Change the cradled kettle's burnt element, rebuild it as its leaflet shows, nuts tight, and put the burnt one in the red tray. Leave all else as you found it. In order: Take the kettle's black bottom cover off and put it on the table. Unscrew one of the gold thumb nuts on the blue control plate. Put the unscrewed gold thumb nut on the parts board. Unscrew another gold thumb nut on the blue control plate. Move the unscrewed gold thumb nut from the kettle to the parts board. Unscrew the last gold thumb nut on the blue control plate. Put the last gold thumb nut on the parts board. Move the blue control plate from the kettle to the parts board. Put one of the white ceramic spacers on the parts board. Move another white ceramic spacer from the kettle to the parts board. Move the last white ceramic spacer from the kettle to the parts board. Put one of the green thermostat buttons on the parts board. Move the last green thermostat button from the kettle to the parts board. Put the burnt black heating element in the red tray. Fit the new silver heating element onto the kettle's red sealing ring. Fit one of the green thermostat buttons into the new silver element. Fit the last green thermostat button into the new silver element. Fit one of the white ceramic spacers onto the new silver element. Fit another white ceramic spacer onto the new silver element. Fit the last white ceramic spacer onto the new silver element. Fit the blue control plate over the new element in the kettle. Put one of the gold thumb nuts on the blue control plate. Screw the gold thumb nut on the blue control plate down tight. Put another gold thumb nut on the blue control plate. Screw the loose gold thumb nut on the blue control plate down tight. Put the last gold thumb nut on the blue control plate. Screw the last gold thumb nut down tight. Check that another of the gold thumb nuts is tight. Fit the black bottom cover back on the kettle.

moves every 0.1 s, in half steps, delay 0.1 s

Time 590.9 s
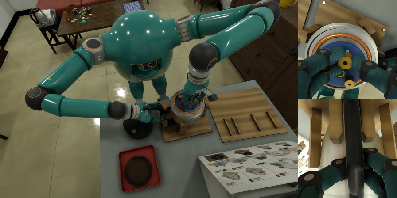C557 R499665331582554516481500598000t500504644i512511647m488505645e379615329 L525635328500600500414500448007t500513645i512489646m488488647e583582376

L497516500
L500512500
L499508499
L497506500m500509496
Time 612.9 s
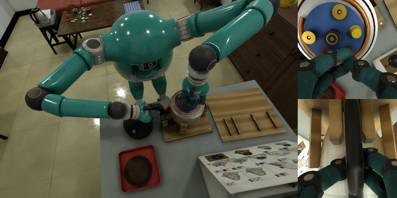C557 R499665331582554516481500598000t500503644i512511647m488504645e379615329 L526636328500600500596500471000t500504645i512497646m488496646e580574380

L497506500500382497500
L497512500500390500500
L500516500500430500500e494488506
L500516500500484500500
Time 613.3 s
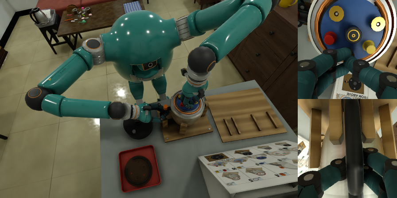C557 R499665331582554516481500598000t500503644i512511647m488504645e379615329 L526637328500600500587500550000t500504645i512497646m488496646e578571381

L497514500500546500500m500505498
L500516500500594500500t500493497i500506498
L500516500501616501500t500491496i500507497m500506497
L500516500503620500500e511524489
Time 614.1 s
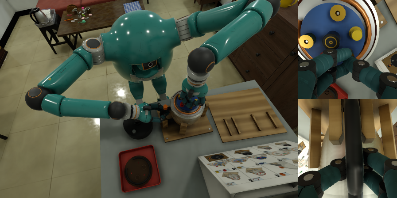C557 R499665331582554516481500598000t500503644i512511647m488504645e379615329 L525638328500600499571499430000t500503644i512497646m488497645e582578378

L500516497501622501500
L500514497501622501500
L500514497500622500500
L497514497500620500500e507518493
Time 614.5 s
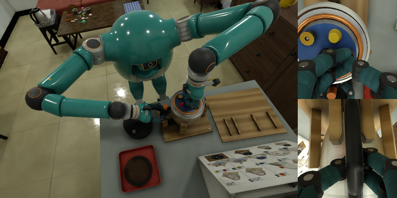C557 R499665331582554516481500598000t500503644i512511647m488504645e379615329 L526638329500600500501500400000t500503644i512497646m488496645e583582376

L497514497501622501500
L499514496501622501500
L499514496501622501500
L497514497500620500500e504522490
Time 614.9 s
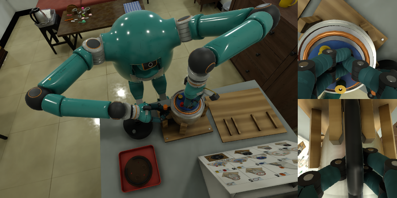C557 R499665331582554516481500598000t500503644i512511647m488504645e379615329 L526638329500600500416499445000t500502644i512496646m488496646e585587374

L497514497500622500500e504518493
L499514496501622501500e504518493
L499514496501622501500
L497514497501622501500
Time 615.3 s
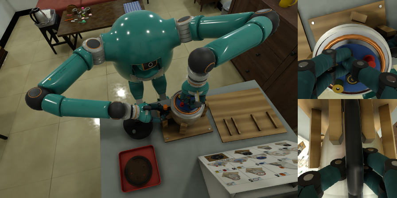C557 R499665331582555516481500598000t500503644i512511647m488504645e379615329 L526638329500600500405500530000t500502644i512496646m488496646e585590373

L497514497503622500500
L497514497503622500500e499522487
L497514497501620501500e503516494
L497514497501622501500
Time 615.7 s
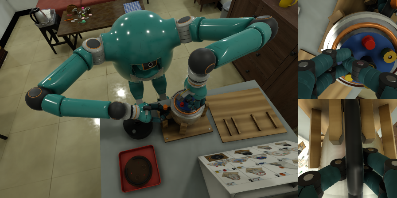C557 R499665331582554516481500598000t500503644i512511647m488504645e379615329 L526638328500600500454500589000t500502644i512497646m488496646e585593371

L496514499500622500500
L497514500501622499500t500495497i500506498m500505498
L497514500503622500500t500494497e499520490
L499512499503614500500t500493497i500507498m500506498e500520492
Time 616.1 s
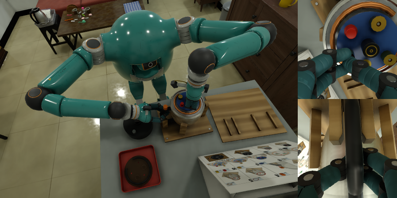C557 R499665331582554516481500598000t500503644i512511647m488504645e379615329 L525638328500600500550500587000t500503644i512497645m488496645e586597369

L500500500500572500500t500492496i500507497e499522490
L500488500
L500486500t500493496i500507497
hold
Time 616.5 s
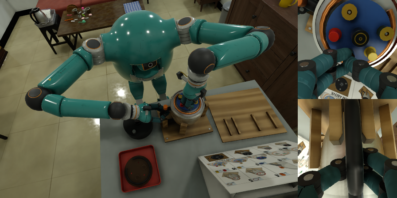C557 R499665331582554516481500598000t500503644i512511647m488504645e379615329 L525637328500600500581500559000t500503644i512497646m488496646e585600368

hold
Lt500492496m500506497
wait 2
L499498499501452499500
L499496499501402499500
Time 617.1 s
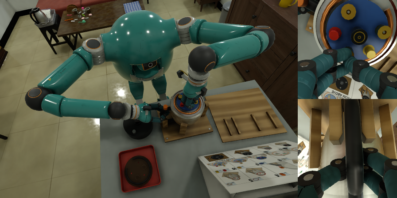C557 R499665331582554516481500598000t500503644i512511647m488504645e379615329 L526636328500600500572500569000t500503644i512497646m488497646e585599368

L497496500500384500500
L500500500499382499500e501480510
L500502500499382499500
L497500500500380500500
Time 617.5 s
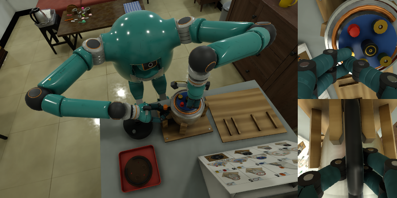C557 R499665331582554516481500598000t500503644i512511647m488504645e379615329 L526636328500600500504500600000t500503644i512497646m488497646e585596369

L497500500500382500500
L499498499499382499500e500478511
L500500500499382499500
L499500501500382500500
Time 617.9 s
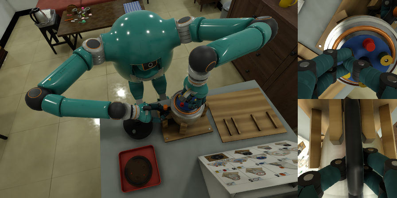C557 R499665331582554516481500598000t500503644i512511647m488504645e379615329 L526636328500600500418500557000t500503644i512497646m488497646e585592372

L497500500500380500500e498480510
L499500499500382500500
L500500500501382499500
L500500500501380499500
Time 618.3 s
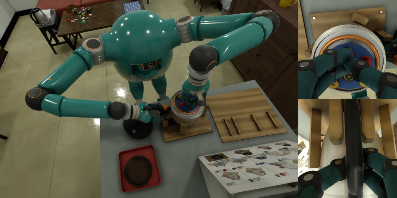C557 R499665331582554516481500598000t500503644i512511647m488504645e379615329 L526636328499600500404499472000t500503644i512497646m488497646e585588373

L497500500499382499500e494478508
L497500500499382499500
L497500500499382499500
L499500499501380499500e493480507
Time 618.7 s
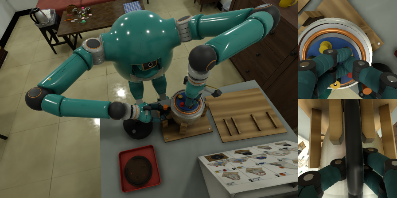C557 R499665331582554516481500598000t500503644i512511647m488504645e379615329 L526636328500600499451499413000t500503644i512497646m488497646e584585375

L499500499501382499500
L500500500499382499500
L499500501499380499500e493480510
L499498501500382500500
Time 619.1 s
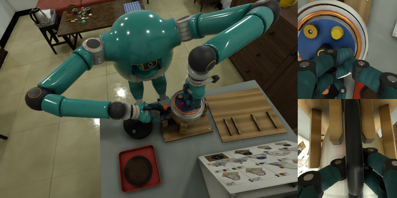C557 R499665331582554516481500598000t500503644i512511647m488504645e379615329 L526636328500600499548499412000t500503644i512497646m488497646e582580377

L499500499500382500500
L499500499501382499500e489478508
L497500500501380499500
L497500500500382497500
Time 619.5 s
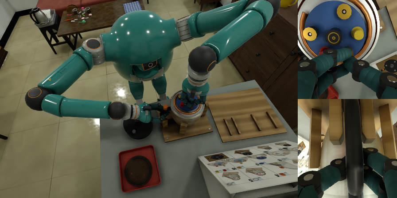C557 R499665331582554516481500598000t500503644i512511647m488504645e379615329 L525636328500600500598500482000t500503644i512497646m488497646e580575379

L499506499499382499500
L499512499499390499500e491482508
L499516501500430500500e491486506
L499516501500482500500e496494501
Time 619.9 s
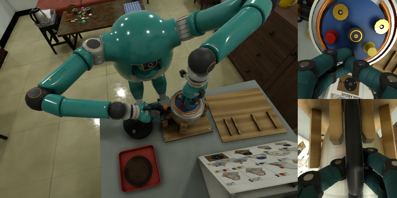C557 R499665331582554516481500598000t500503644i512511647m488504645e379615329 L526638328500600500587500550000t500503644i512497646m488497646e579573380

L500514500500546500500i500507497e504508496
L500516500500594500500e510520490
L500516500503616500500e513526487
L501516499503622500500e513528487
